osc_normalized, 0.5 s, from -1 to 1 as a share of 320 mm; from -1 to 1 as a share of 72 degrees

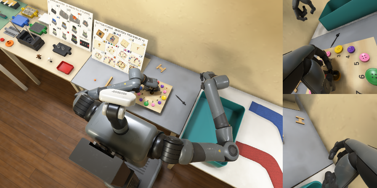R 612 -234 145, 0 0 -100, 83 56 0, 18, tips 17 22 108, 26 70 109, 6 44 75, -13 40 66. L 450 53 68, 0 0 -100, -57 82 0, 3, tips 16 -32 107, 25 -57 109, 6 -45 63, -14 -42 56. Base. Camera -119 -221 1283, 38 24 -89, 48 -88 -4

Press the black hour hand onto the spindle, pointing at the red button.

[0.000, 0.000, 0.000, 0.000, 0.000, 0.000, 0.61, 0.000, 0.000, 0.000, 0.000, 0.000, 0.000, 0.000, 0.000, 0.000, 0.000, 0.000, 0.000, 0.001, -0.001, -0.041, 0.000, 0.000, 0.000, 1.00, 0.000, 0.000, 0.000, 0.000, 0.000, 0.000, 0.000, 0.000, 0.000, 0.000, 0.000, 0.000, 0.000, 0.000, 0.000]
